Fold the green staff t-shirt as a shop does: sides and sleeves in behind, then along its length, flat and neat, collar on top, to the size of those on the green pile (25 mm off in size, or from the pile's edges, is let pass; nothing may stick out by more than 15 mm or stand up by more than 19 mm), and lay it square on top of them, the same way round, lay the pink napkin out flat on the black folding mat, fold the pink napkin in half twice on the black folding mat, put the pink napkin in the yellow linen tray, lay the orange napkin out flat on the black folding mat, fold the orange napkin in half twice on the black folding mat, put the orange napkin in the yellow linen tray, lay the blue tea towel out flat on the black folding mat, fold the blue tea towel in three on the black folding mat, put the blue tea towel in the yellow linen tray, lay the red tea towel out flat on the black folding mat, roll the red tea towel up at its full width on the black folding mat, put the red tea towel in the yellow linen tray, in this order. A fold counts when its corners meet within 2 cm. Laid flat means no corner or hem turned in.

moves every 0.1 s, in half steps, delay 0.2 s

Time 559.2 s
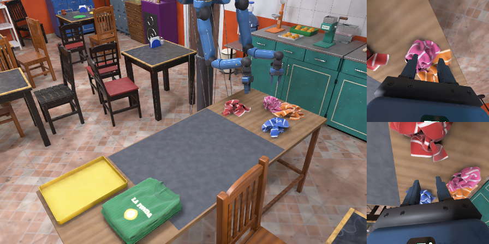C534 R611743711513599494548499588040e548702768 L675752757500600492600500491050e631700828

L476520484502530500500
R498500500500502500500 L476522484502532498500
L476520482502532498500
L472520480504530498500
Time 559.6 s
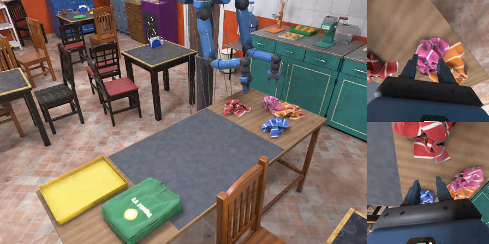C534 R609743710512599493550500587040e547703769 L669757753498600494595500467050e630700826

L472520480504530498500
L474520482502532498500
L480520486502532498500
L484522488502532498500
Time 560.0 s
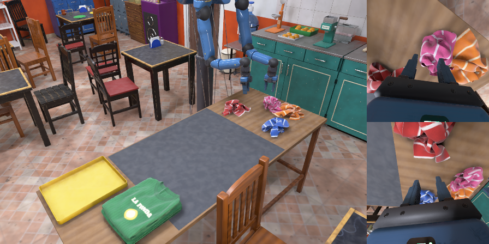C534 R609743710512599493550500587040e546703769 L663762749499600497584499446050e629699822

L488524492502532498500
L492524496502528498500
L496524498502516500500
L498526500
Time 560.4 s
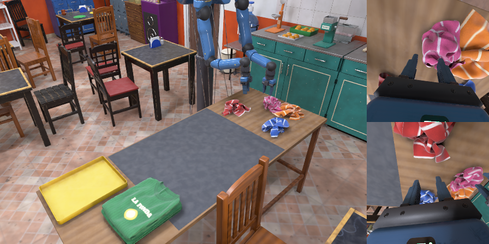C534 R609743710512599493550500587040e546703769 L660767746500600499568499427050e629698820

L500530500
L502532500
L502530500
L500526500
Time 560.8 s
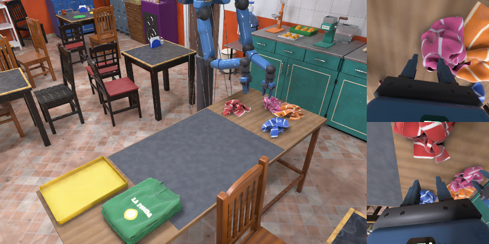C534 R609743710512599493550500587040e546703769 L660774746500600500565500424050e629697818

L500520500
L500512500
hold
L500502502
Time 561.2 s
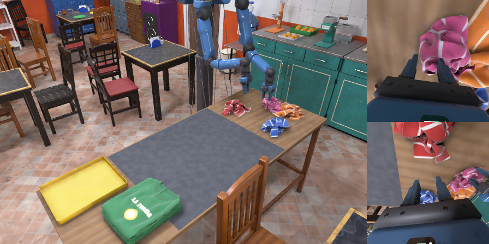C534 R609743710512599493550500587040e546703769 L660779746500600500565500424050e630696816

L500500502500500500490
hold
hold
hold
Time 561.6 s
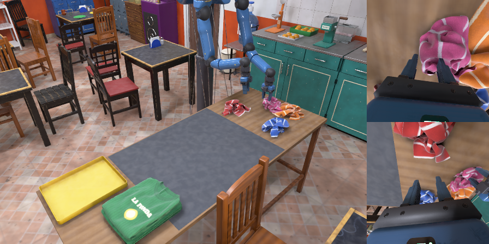C534 R609743710512599493550500587040e546703769 L660779746500600500565500424050e630696816

L498500500
hold
hold
L500500500500500500490
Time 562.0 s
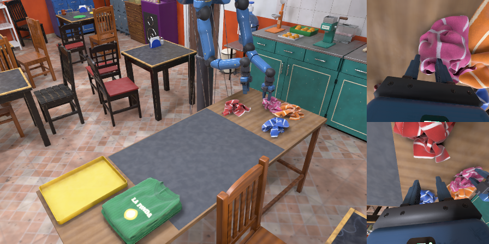C534 R609743710512599493550500587040e546703769 L660780746500600500565500424040e630696816

hold
hold
hold
L500498500500500500490
hold
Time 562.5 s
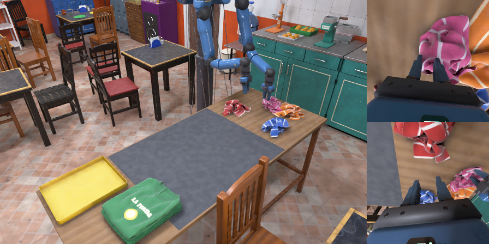C534 R609743710512599493550500587040e546703769 L660780746500600500565500424030e630696816

hold
L500500502
L500500502500500500490
hold
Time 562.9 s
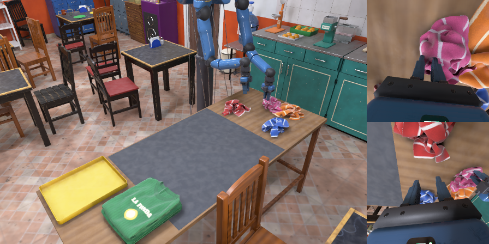C534 R609743710512599493550500587040e546703769 L660779746500600500565500424020e630696816

hold
hold
L500500500500500500495
L500500500500500500495
hold
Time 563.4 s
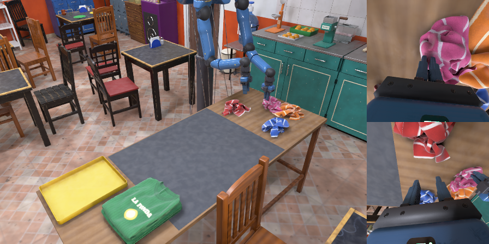C534 R609743710512599493550500587040e546703769 L660780746500600500565500424010e630696816

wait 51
R502498500
hold
R500500502
hold
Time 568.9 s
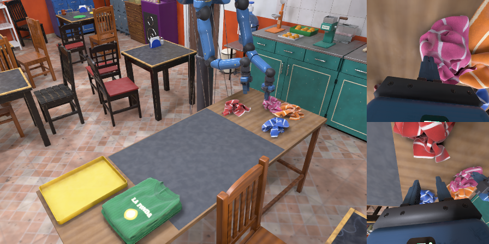C534 R610743710512599493550500587040e547703769 L660780746500600500565500424002e630696816

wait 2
L500498502
L502488502498500498500
L502476502496500496500
L500460500
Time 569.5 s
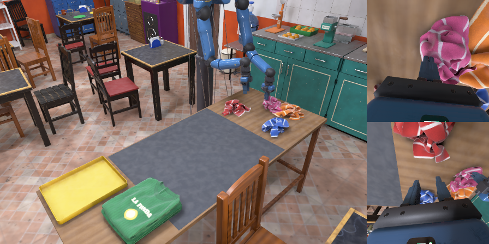C534 R609743710512599493550500587040e547703769 L660779746500600500565500424002e630696816

L500448500498500498500
L502444500496500496500
L502448500
L500458500498500498500
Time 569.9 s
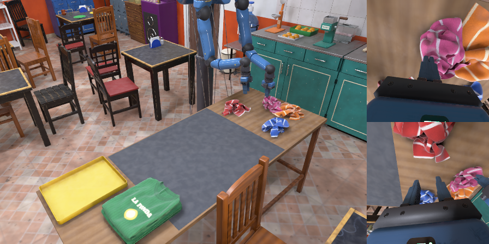C534 R609743710512599493550500587040e547703769 L660771746502600498565497424002e628698820

L500472498496500498500
L500488500
hold
hold
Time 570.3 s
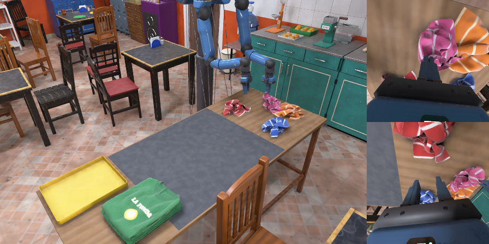C534 R609743710512599493550500587040e547703769 L661762746504600495565493424002e627699823

hold
hold
R490498494500504500500 L500492498500500498500
R480498488500508500500 L502484494498500498500
R468496481500508500500 L502474492496500498500
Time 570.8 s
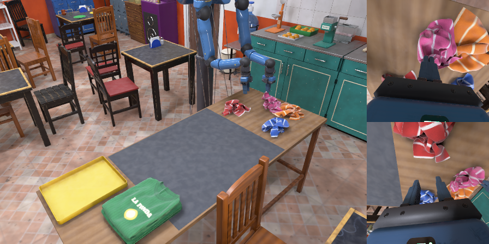C534 R609743710512599493550500586040e547703769 L661762746505600495565493424002e627699823

R456494475500508500500 L504466490
R446494469500510500500 L506456488498500496500
R441494465498510500500 L508450484
R443494467498508500500 L506446482496500498500
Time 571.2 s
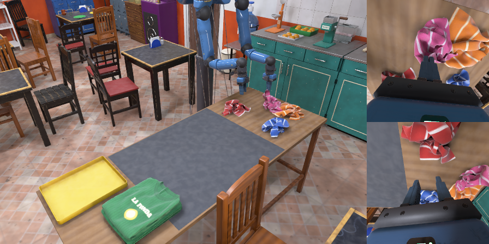C534 R601742706512599493556499583040e544703769 L662755744506600493565490424002e627699823

R450494473500508502500 L506444480496500498500
R464494479500510502500 L506450482498500498500
R476494486500510500500 L506452482498500498500
L504452480498500498500
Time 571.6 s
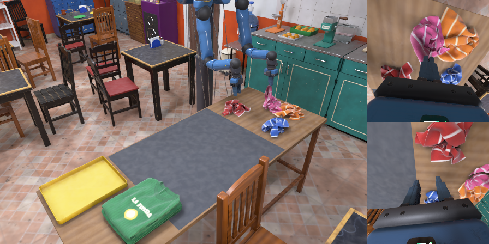C534 R589741699511599492562500579040e541703769 L663743740508599490564487425002e628698820

L502452478498500496500
R500500500 L500450472496500496500
L498448470496500498500
L499446468496500498500
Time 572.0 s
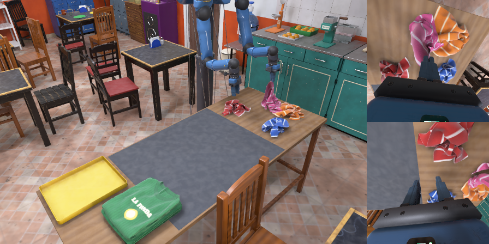C534 R587740698511599491564500577040e541703769 L664733735511599488564484425002e629696815

L499446468496502496500
L498450470
L498454472496500498500
L496458474496498498500
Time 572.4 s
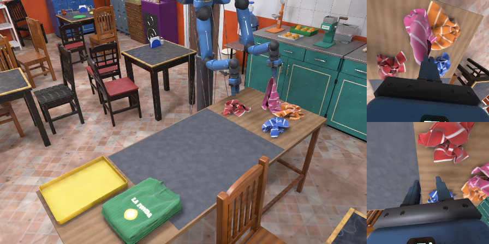C534 R587740698511599491564500577040e541703769 L663721728513598485563480425002e630692808

L496464478496500496500
L496474484496500496500
L496484490
L500492494498500498500
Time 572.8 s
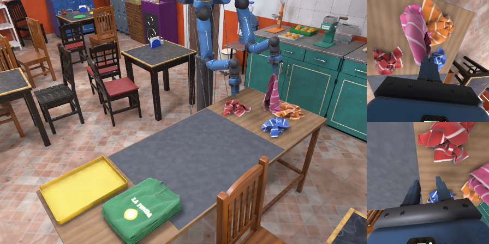C534 R587740698511599491564500577040e541703769 L663712723515597483563477426002e631688803

hold
hold
hold
hold
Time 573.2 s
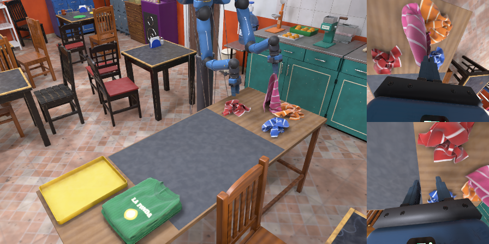C534 R587740698511599491564500577040e541703769 L663711722516597482563476426002e631688802

hold
hold
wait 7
B500497500
B500492500
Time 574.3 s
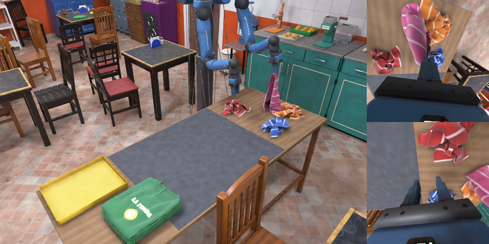C534 R587740698511599491564500577040e541703769 L663711722516597482563475426002e631688802

B500487500
B500483500
B500479500
B500474500
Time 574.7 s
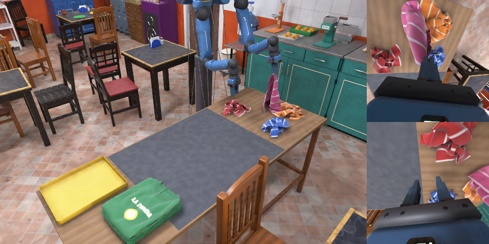C534 R585740695511599491564500577040e538703767 L660711720516597481563475426002e629688800

R498500500 B500470500
B500467500
B500464500
B500460501
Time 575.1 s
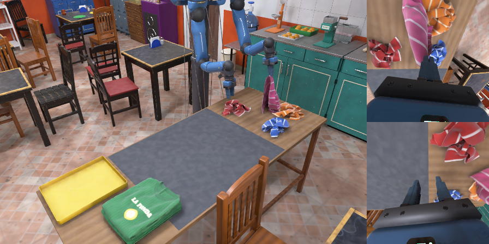C534 R575740687511599491564500577040e530703760 L651711712516597481563475426002e620688793

B500456501
B500453500
B500451500
B500448500
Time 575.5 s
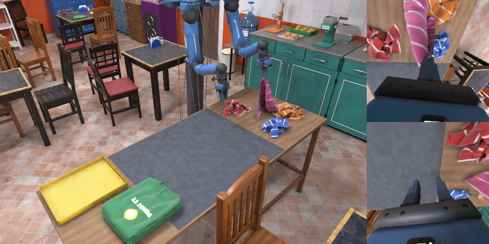C534 R561740676511599491564500577040e516703748 L637711700516597481563475426002e607688781

B501446500
B501444500
B500443501
B500441501
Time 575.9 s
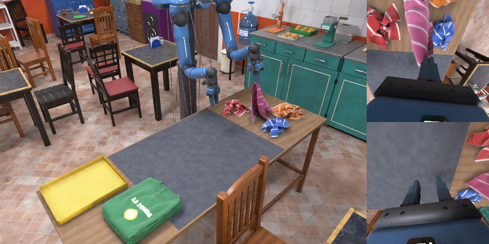C534 R543740661511599491564500577040e499703733 L619711685516597481563475426002e589688767

B500440500
B500440500
B500440500
B500439500
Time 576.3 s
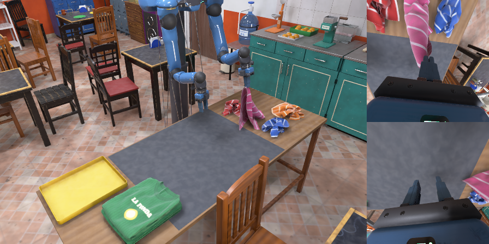C534 R523740643511599491564500577040e479703717 L599711668516597482563475426002e569688750

B500439500
B500440501
B500441501
B500442500
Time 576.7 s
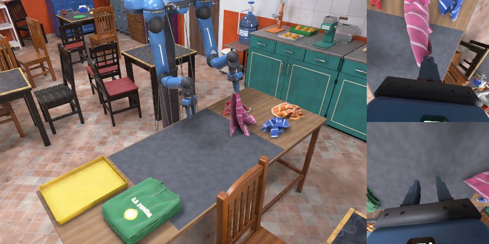C534 R503740626511599491564500577040e458703699 L578711650516597482563475426002e549688732

B500444500
B500446500
B500448500
B501451500
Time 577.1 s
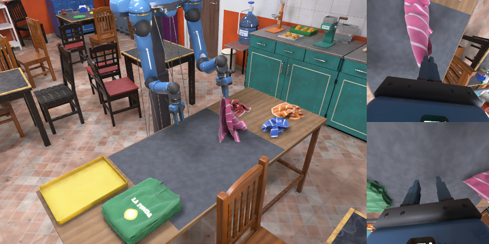C534 R483740610511599491564500577040e439703683 L559711634516597482563475426002e529688716

B501454501
B500457500
B500459500
B500463500
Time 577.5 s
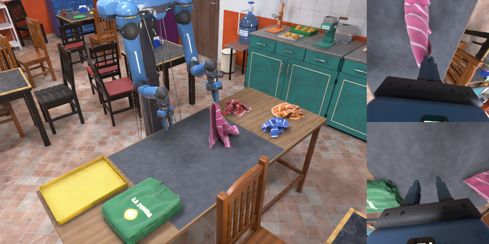C534 R467740596511599491564500577040e422703668 L543711620516597482563475426002e512688702

B500467500
B500470500
B500474501
B500479500
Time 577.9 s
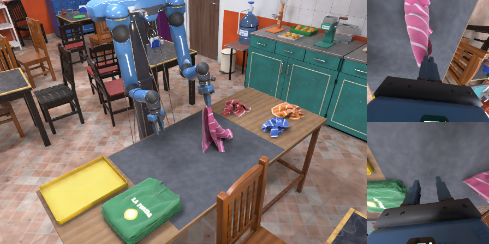C534 R455740585511599491564499577040e409703657 L530711610516597482563475426002e500688691

B500483500
B500487500
B500492500
B500496500
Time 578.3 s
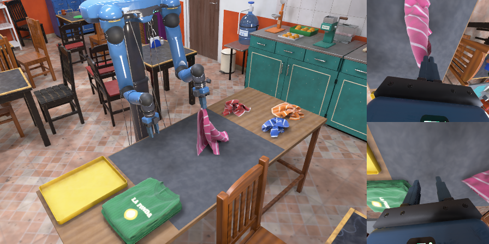C534 R448740579511599491564500577040e402703651 L524711604516597482563475426002e492688684

hold
hold
hold
hold
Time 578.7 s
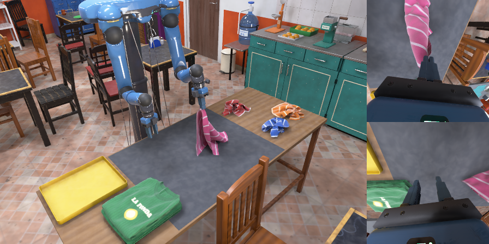C534 R447740579511599491564500577040e400703649 L522711603516597482563475426002e490688683

hold
R502500500498490492500 L498496500498500498500
R506500500494478486500 L498494502494500496500
R506500502494474484500 L498488504492500494500
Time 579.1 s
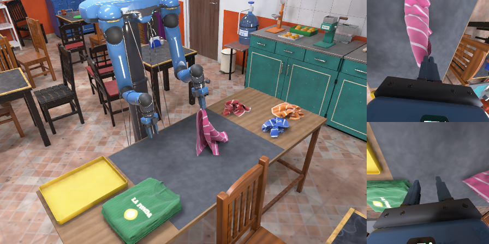C534 R447740579512599491563499578040e400703649 L523711603516597481563475426002e490688683

R508500506494474482500 L498484506494500494500
R510502506494476482500 L496478508494500494500
R510504504494476484506 L494476510494500494500
R510506506494476484500 L496474510494500494500
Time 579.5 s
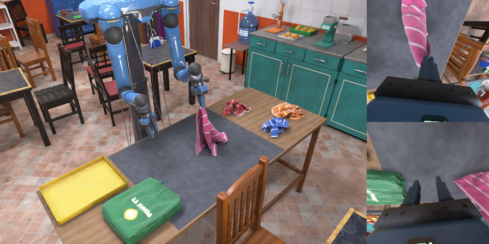C534 R449740579526596490546496589040e397704653 L522708604520595477562469428002e489689685

R512506506494474482500 L496472512494502496500
R512506506494474482500 L494470512494502496500
R514508508494476484500 L496470510494500494500
R514508508492476484500 L496470508494500494500
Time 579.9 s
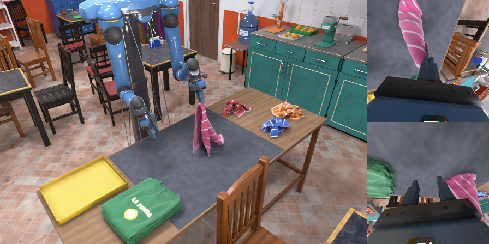C534 R452742580540591493528495596046e395705655 L521702607524593472560463429002e488691687

R514506508492476484500 L496472510494500494500
R514506508494476484500 L496474510494500496500
R514506508496474482500 L496476508494500496500
R518506512500474480500 L498476506494500494500
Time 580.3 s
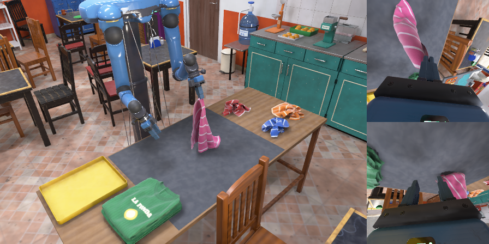C534 R455744582552585497509498600046e394705657 L520696609528590467558457431002e487692688

R520508514504476480504 L500474506494500494500
R526508514508476480500 L500472506494500496500
R532510515508476480500 L500474506494500496500
R534512515508476480500 L500472506494500494500
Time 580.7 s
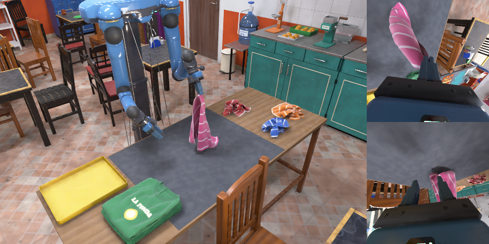C534 R459745585564576509489497599046e394705655 L520690610531588463556452433002e486692689

R534512515508474480500 L500472506494500494500
R536510515506474480500 L500472506494500496500
R536510515508474480500 L498472506494500496500
R534510515508476480500 L500476504494500494500
